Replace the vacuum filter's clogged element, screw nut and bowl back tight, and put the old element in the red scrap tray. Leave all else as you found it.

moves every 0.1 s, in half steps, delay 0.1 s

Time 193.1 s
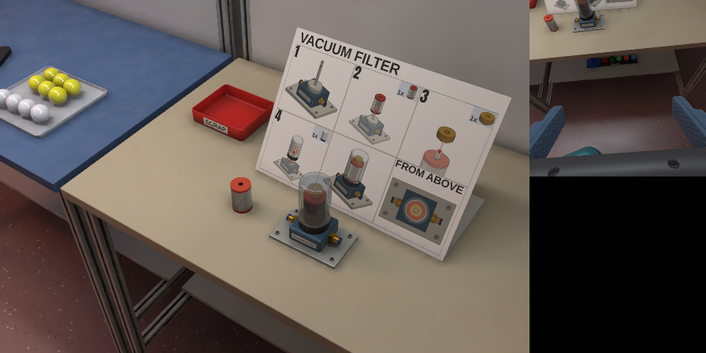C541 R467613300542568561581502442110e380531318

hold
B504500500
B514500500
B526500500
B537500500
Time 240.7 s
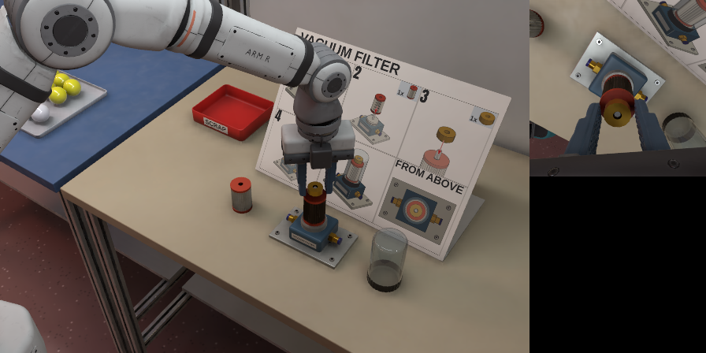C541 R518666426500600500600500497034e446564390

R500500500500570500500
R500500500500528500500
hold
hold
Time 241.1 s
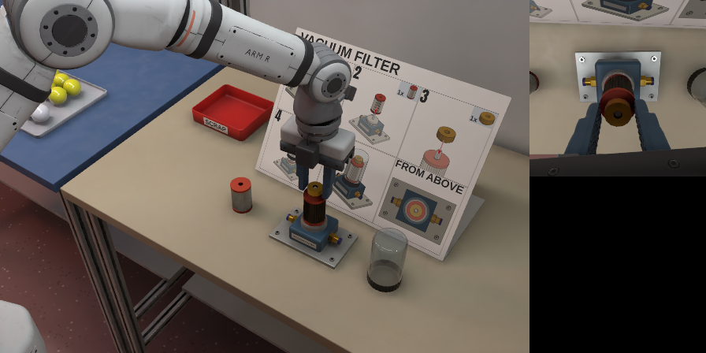C541 R518666426500600500585500447034e446564389

R500500500498498499466
hold
R500498500500500500500
hold
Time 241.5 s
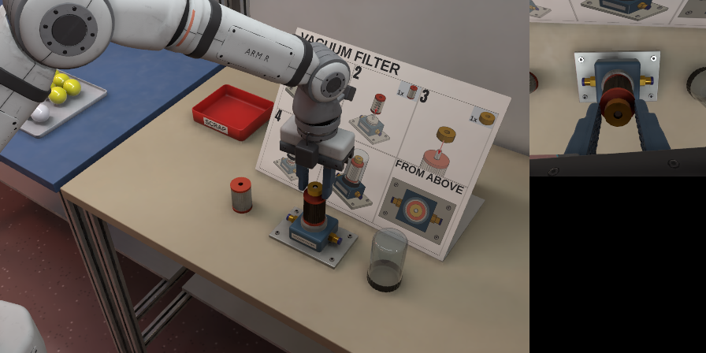C541 R518666426500600499585499448034e445563390

hold
R500500500
hold
hold
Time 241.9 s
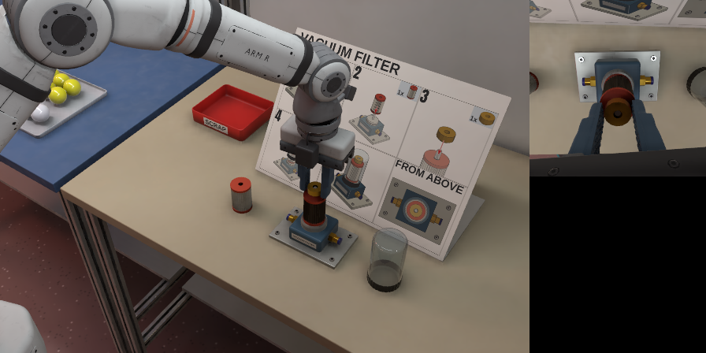C541 R518666426500600500585500447025e445563390

R500500500500492500500
R500500500500452500500
R500500500500410500500
R500500500500388500500
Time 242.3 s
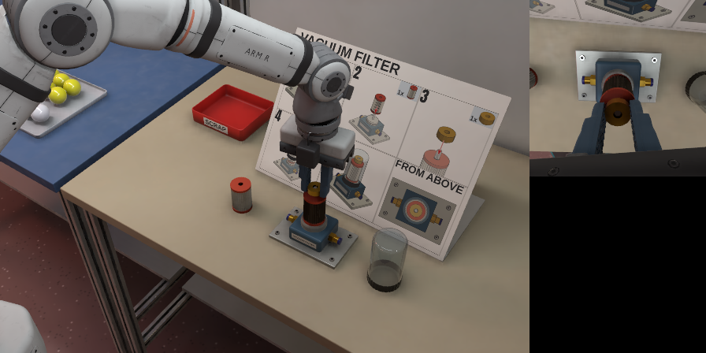C541 R518666426500600500591500459024e445563390

R500500500500384500500
R500500500500382500500
R500500500500382500500
R500500500502382501500
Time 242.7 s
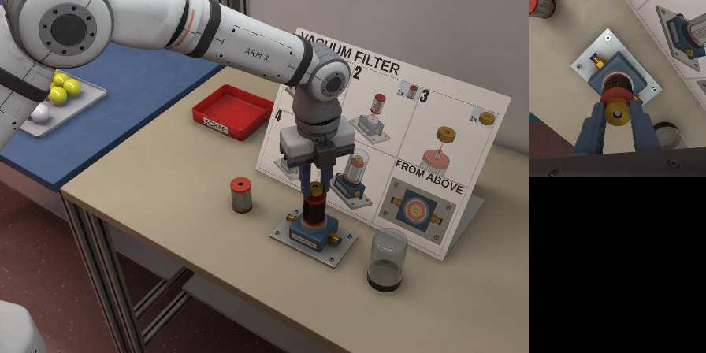C541 R518666426500600500592500538024e445563390

R500500500502382501500
R500500500500382500500
R498500499500382500500
R500500500500382500500
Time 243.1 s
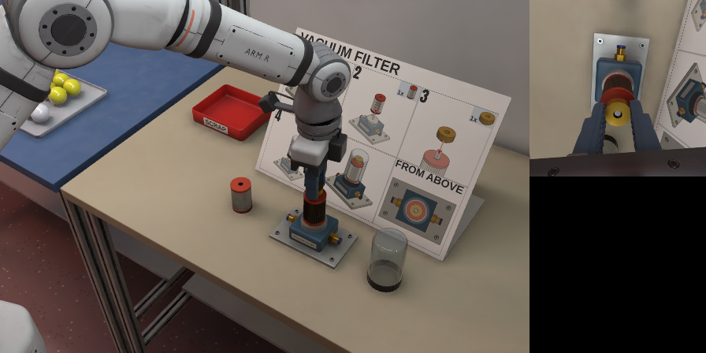C541 R518666426500600500532500595024e445563389

R500500500500382500500
R500500500500382500500
R498500499500382500500
R500500500500382500500
